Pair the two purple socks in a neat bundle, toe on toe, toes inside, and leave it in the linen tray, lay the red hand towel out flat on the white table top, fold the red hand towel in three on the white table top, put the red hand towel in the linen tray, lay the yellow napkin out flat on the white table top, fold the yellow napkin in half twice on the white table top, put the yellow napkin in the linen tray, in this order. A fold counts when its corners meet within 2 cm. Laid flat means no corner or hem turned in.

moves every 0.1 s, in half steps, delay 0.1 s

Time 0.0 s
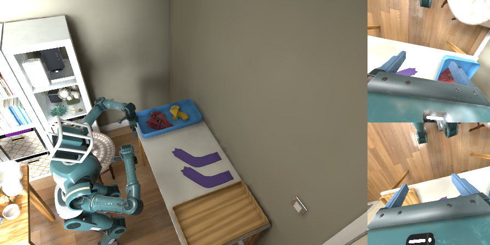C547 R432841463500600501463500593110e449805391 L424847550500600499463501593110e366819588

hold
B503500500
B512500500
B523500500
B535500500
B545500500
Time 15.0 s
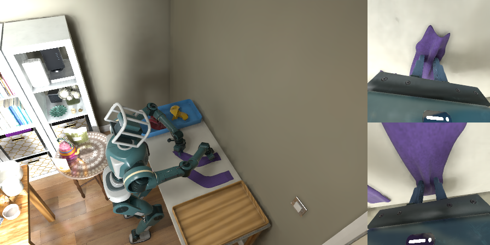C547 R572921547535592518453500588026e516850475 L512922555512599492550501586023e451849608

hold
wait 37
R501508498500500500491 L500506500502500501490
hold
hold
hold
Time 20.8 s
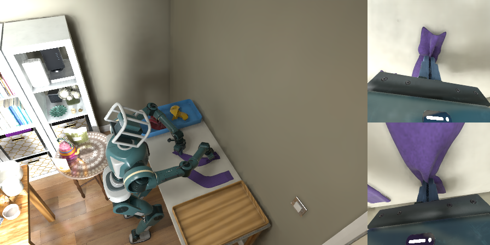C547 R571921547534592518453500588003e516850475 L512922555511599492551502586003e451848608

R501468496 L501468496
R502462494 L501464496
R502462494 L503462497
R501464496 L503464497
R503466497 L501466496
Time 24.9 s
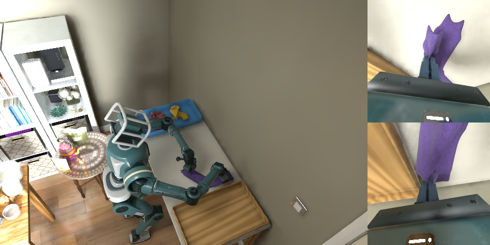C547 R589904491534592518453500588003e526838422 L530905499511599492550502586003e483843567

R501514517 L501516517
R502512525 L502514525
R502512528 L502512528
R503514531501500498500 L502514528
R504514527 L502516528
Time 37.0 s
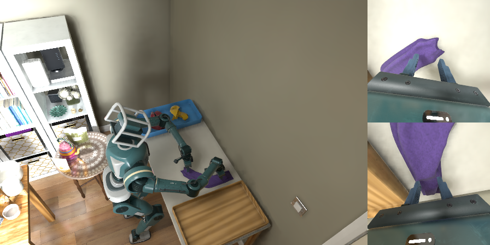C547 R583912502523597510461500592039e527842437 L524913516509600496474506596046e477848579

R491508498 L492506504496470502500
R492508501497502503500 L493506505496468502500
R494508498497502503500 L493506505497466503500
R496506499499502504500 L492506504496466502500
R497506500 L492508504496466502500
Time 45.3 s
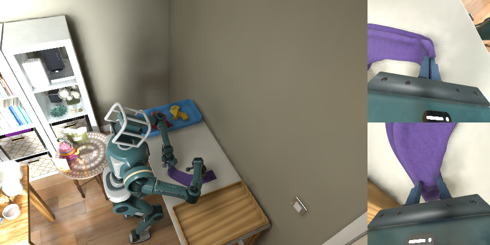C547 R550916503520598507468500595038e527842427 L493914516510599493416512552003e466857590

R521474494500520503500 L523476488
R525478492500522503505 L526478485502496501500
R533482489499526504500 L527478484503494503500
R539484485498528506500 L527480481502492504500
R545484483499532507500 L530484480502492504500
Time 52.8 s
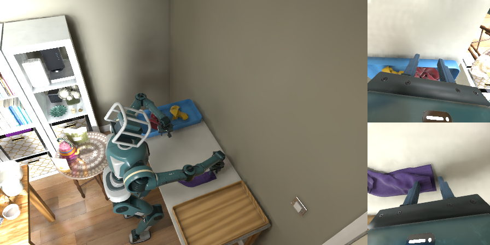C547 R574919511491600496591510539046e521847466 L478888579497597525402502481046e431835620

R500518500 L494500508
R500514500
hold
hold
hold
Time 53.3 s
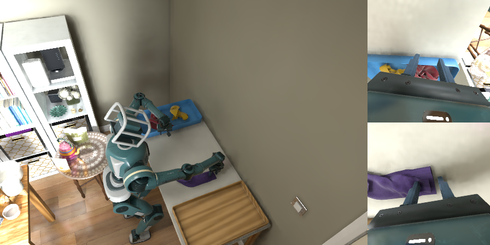C547 R574921511491600496591510539046e519848469 L477888580497597525402502480046e428834620

R500506500500500500503
R500506500500500500503
R498506499500500500492
R497506497
R494506498500500500483
R494506498
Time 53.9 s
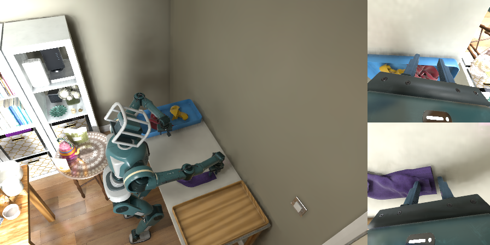C547 R573921511491599496591510540039e520848468 L477888580496597525402502480046e428834620

R494506498500500500491
R493506496
R493506496502500501490
R493508496
R493508496501500498494
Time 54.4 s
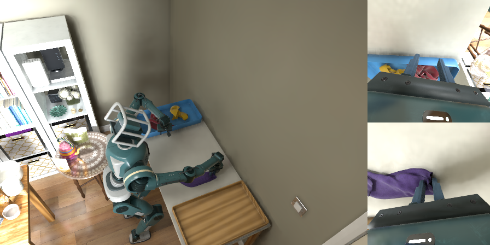C547 R572921510491599496591510540014e522848463 L477888580496597525402502480046e428834620

R493508496
R493508496500500500491
R493508496
hold
R495510496
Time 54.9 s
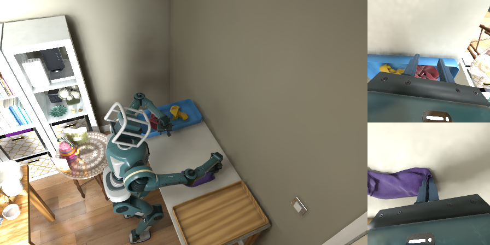C547 R570921510491600496591510540004e523848459 L477888580496597525402502480046e428834620

hold
hold
R495506496
R493500496
R493490496
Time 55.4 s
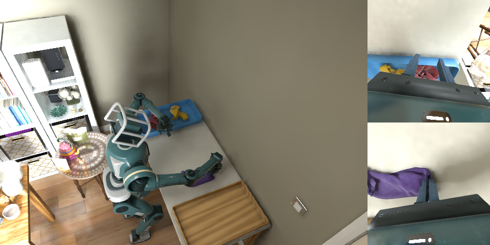C547 R570921510491600496591510540004e523848458 L477888580496597525402502480046e428834620

R493478496
R493468496
R491464495
R493468496
R494476498
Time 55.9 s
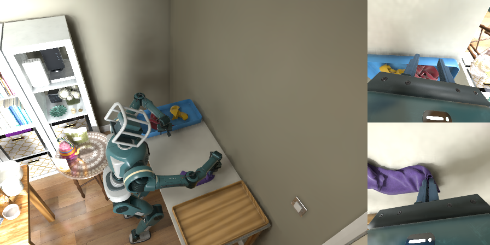C547 R568915509491600496591510540004e525845453 L477888580496597525402502480046e428834620

R496486499
R497494500
hold
R500500500
hold
R497496497
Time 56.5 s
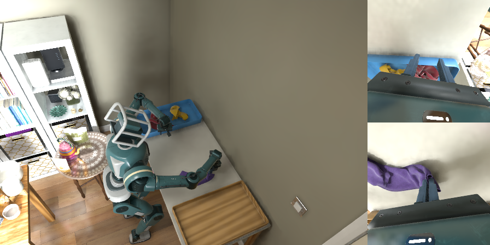C547 R567911508491600496591510540004e526843451 L477888580496597525402502480046e428834620

R490488497501502498500
R481476494501506498500
R474466491503506497500
R468460489501508496500
R463462487502510494500
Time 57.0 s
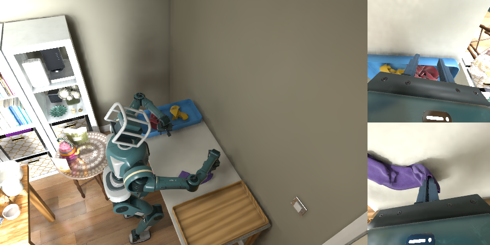C547 R563907507493600497593508537004e527841444 L477888580496597525402502480046e428834620

R461468488502510494500
R462474486502510494500
R461478488501512493500e500482463
R458482488501514493500
R457484489502514491500
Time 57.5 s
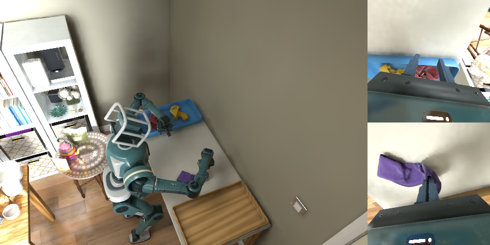C547 R553899504499600499596501528004e528837432 L477888580496597525402502480046e428834620

R457488489502516491500
R457494492502516491500
R459500496501516490500
R460504498502518488500
R460506501502518488500
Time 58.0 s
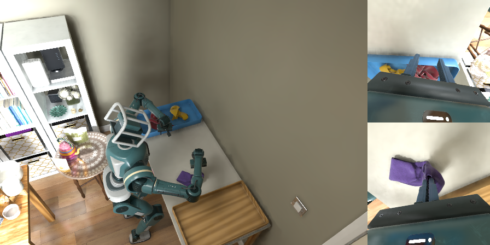C547 R542896501508600501599492514004e527835426 L477888580496597525402502480046e428834620

R459510502501518490500
R461512503501518490500
R462514505499518489500
R464516506499516489500
R464520509499514489500
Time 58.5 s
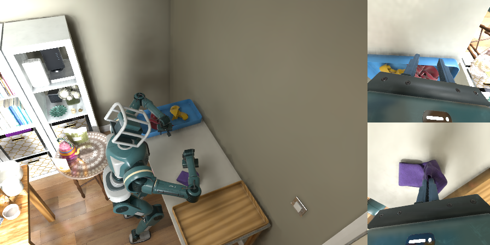C547 R532898501518598499598482498004e527836427 L477888580496597525402502480046e428834620

R467524508499514489500
R469526508499514489500e503508531
R472526505499512489500
R478526505499508489500
R481528504498508490500
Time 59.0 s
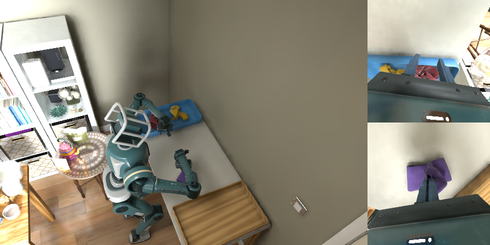C547 R523904503528596496595472486004e528839434 L477888580496597525402502480046e428835620

R483528504498508490500
R485530503498506490500
R486528504499504492500
R490522502498504493500
R493512502
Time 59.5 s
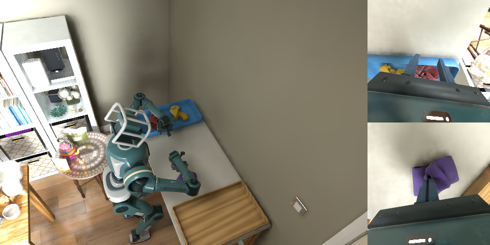C547 R518912504536593492591464481004e527844441 L477888580496597525402502480046e428835620

hold
hold
hold
R498502499502504501515
R496502499502506504518
R492504501502508510500
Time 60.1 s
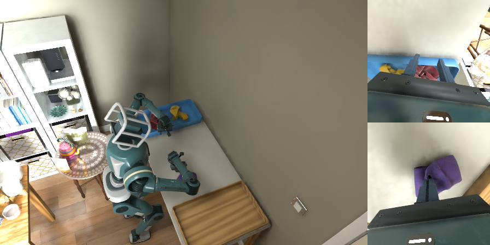C547 R517914504536593491590463480006e527846442 L477888580496597525402502480046e428835620

R490506502502510510522
R489506501504514511500
R487506500504514511519
R490506499504512511500
R490506499504512511512
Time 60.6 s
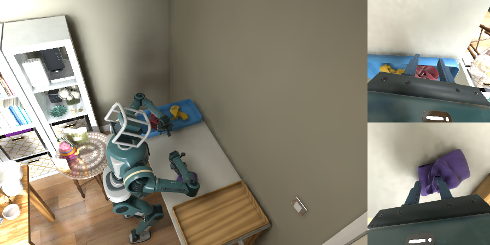C547 R515915504527596491591472469045e526848441 L477888580496597525402502480046e428835620

R492506501504510508500
R492504501502508507500
hold
hold
hold
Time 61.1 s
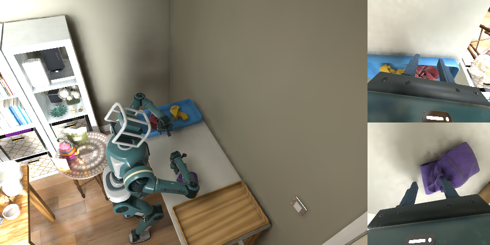C547 R513916504519598491590479462057e526850439 L477888580496597525402502480046e428835620

R500506500
R500510500
R500514500
R500516500
R500516500
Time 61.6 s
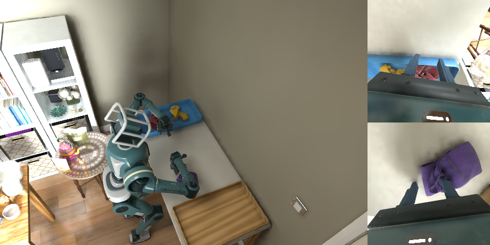C547 R513918504519598491590479462057e525851439 L477888580496597525402502480046e428835620

R500514500500500500495
R501508498501500498500
R503504497500500497494
R505504497498500496500
R505504497497500495493
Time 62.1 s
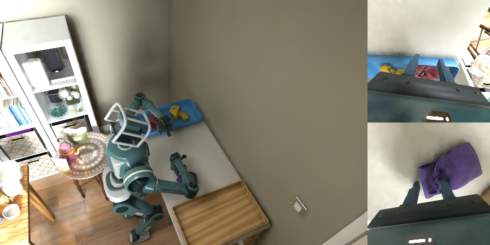C547 R514920504522597491589477462047e525852439 L477888580496597525402502480046e428835620

R507504495497500495500
R505504497497500495495
R505504497497500495500
R505504497496500492493
R507504495495500490500
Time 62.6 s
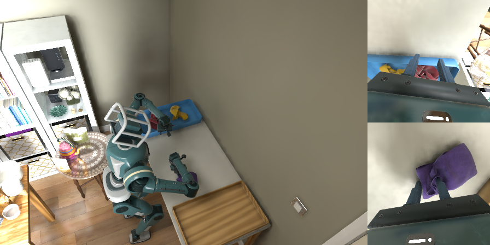C547 R515920503528595488588470463032e525851441 L477888580496597525402502480046e428835620

R505504497495500490494
R507504495495500488500
R505504497493500486494
R505504497492500485500
R507504495493500486493
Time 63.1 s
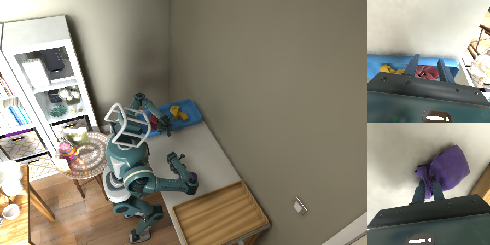C547 R517919503539591483583458465019e525851445 L477888580496597525402502480046e428835620

R508502496496500492500
R505502497
hold
R504504498500502500493
R504504498500502500493
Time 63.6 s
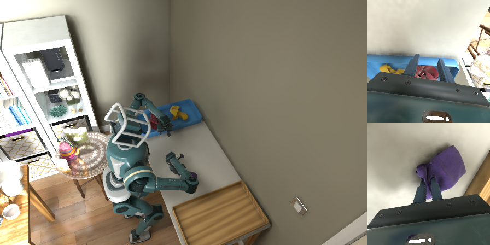C547 R518919502543588481581453466011e525851447 L477888580496597525402502480046e428835620

R501504498500500500495
R501504498500500500495
R501504498499500502495
hold
hold
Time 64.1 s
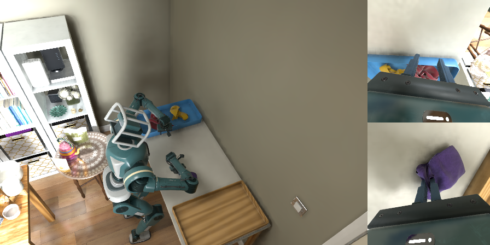C547 R518919502543588481581452466010e525851448 L477888580496597525402502480046e428835620

hold
R504494498502500501500
R507484495502500504500
R510474495502500507500
R512466495504500508500
R512458495504500508500
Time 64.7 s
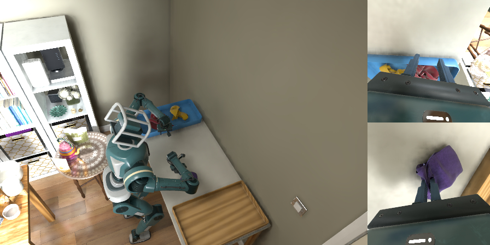C547 R519916502541589482582455465009e526849445 L477888580496597525402502480046e428835620

R514454493505500510500
R515450494505500510500
R515448494505502510500
R514450493502500510500
R514452493502500510500
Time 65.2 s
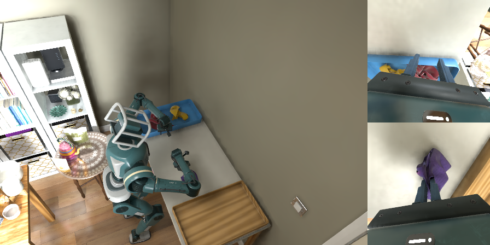C547 R523903500533593486586464463009e527842437 L477888580496597525402502480046e428835620

R512456495504500508500
R511462496504500508500
R510468495504500508500
R508476496
R504486498
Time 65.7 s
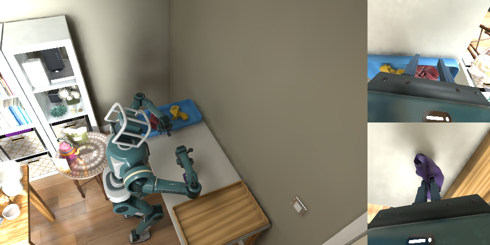C547 R526892499525596489588472463009e528836431 L477888580496597525402502480046e428835620

hold
R500500500502502501500
hold
R500498500
R507492495500498500500
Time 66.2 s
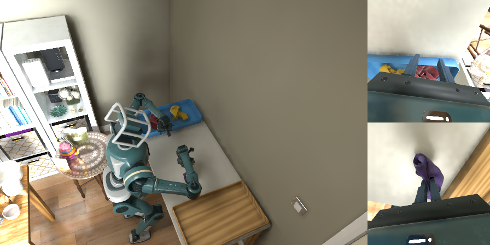C547 R526891498524596489589474462009e528836430 L477888580496597525402502480046e428835620

R515482489498498499500
R527468481498496499500
R536456473498494496500
R545452465498494496500
R552452460497494495500
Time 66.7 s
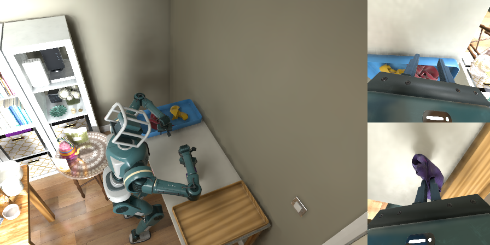C547 R531884495526596489589472465009e527832426 L477888580496597525402502480046e428835620

R556462458497492495500
R557472457498492493500e488478453
R560484454498492493500
R561494452496490492500
R571500447498490490500
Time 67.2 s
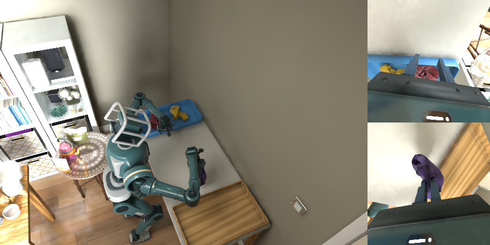C547 R546875483532594489590467471009e524826414 L477888580497597525402502480046e428834620

R579496444498488490500
R583496439496486489500
R587496437498486487500
R590496434498486487500
R591496433498486487500
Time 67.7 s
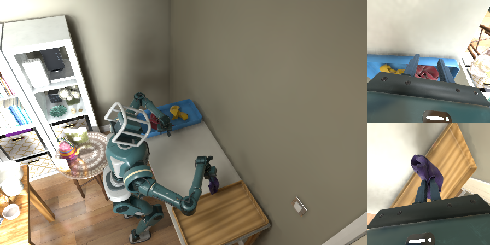C547 R567875468541591491589458482009e519827401 L477888580496597525402502480046e428834620

R590498434499486486500
R590498437499486486500
R587498440499486486500
R583498442499486486500
R579504444499486486500
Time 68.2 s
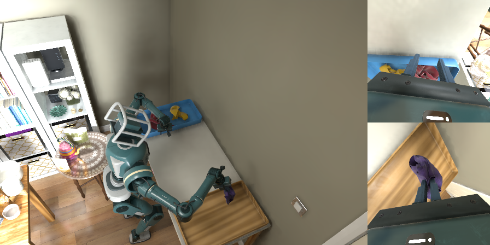C547 R590874451551586496585448493009e514828394 L477888580496597525402502480046e428834620

R577508442499486486500
R579516441499486486500
R579524441500486484500
R574528447500488484500
R564532452500488487500
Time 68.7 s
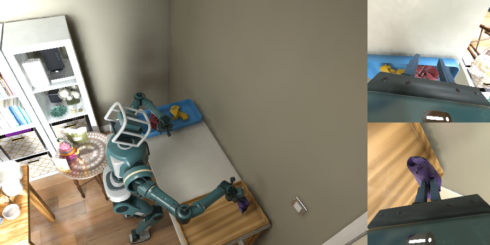C547 R611877435561579502579439504009e514831393 L477888580496597525402502480046e428834620

R548534465501490490500
R535536477501492493500
R519538490
R508542496501498498500
R503544500
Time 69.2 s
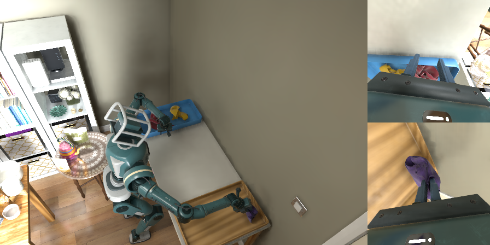C547 R623886426566574507574433509009e515836396 L477888580496597525402502480046e428834620

R500544497
R496540499499498502500
R490536499
R483534499499500504500
R479532498499500507500
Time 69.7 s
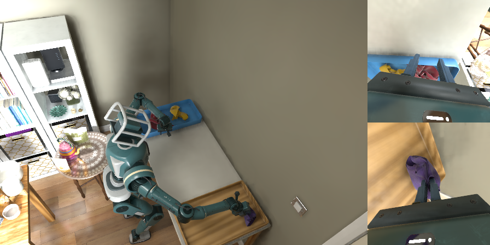C547 R622897426566575508574434510009e516840398 L477888580496597525402502480046e428834620

R479530498498498509500
R477530496498498512500e500498497
R477530496498500512500
R479530498498500512500
R480532499498500514500
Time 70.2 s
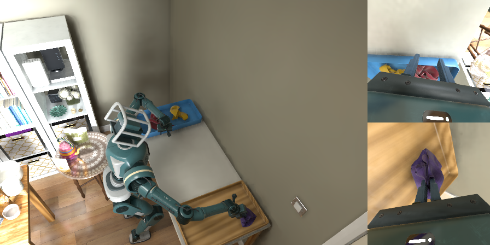C547 R616906425559580507580440510009e515841397 L477888580496597525402502480046e428834620

R483532499498500514500
R486526498498498512500
R488516498499498507500
R493508499499500504500
hold
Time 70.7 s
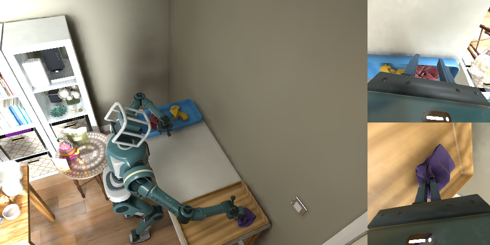C547 R612913425551586506585449511009e516843398 L477888580496597525402502480046e428834620

hold
hold
R497500500499498504500
R494502500499500510519
R490504499498500514500
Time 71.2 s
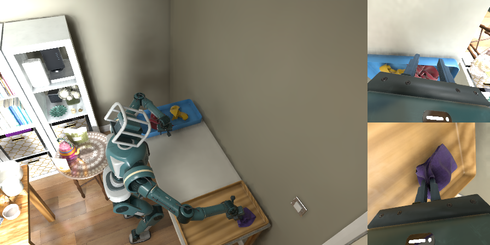C547 R612913425548587506587451511010e516843399 L477888580496597525402502480046e428834620

R486504498498500521531
R483504499496500523500
R483504499498500524522
R481504497498500521500
R480502499497500519500
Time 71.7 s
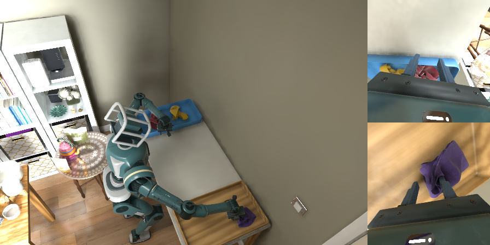C547 R608914424531595504594469512056e519843404 L477888580496597525402502480046e428834620

R480500499498500514500
R481500497498500512500
R481500494498500509500
R480502496498500506500
R481500497499500504500
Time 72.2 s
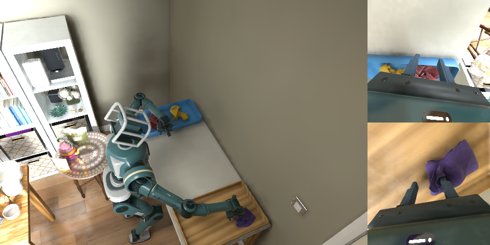C547 R603915424520598502597480512056e520843406 L477888580496597525402502480046e428834620

R483500499500500506500
R485492503
R485482503500500503500
R485466506
R484454510500500503500
